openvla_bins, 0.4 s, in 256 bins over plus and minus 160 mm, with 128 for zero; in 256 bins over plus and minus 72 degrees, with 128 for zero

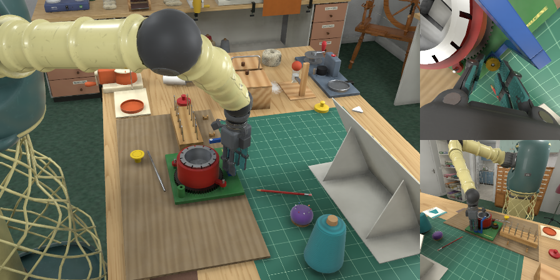R 77 78 1342, -1 81 58, 76 -37 53, 33. Base. Camera 919, 0 -81 -58

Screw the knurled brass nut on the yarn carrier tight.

132 124 132 128 81 95 74 128 128 128
